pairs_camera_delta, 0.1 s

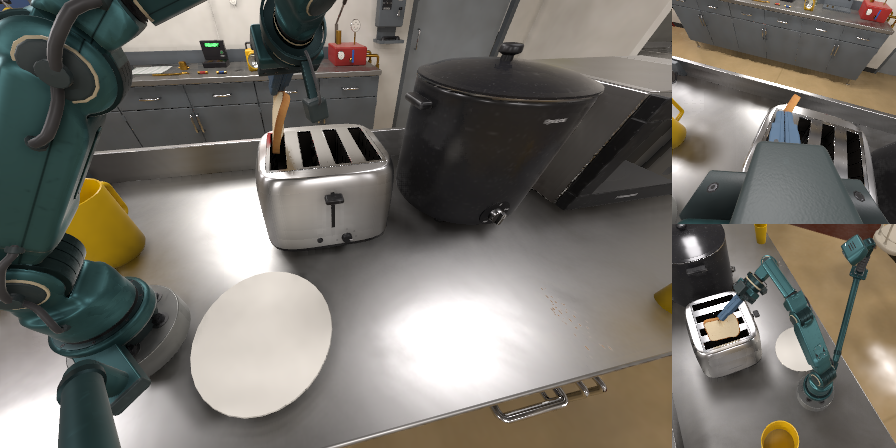R -103 -238 390, -36 -16 92, 91 -30 30, 0. Camera 1310, 0 -71 -70

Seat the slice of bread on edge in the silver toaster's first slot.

position x=-1 y=+1 z=+1 rotation rx=+1.0 ry=-1.1 rz=-0.3
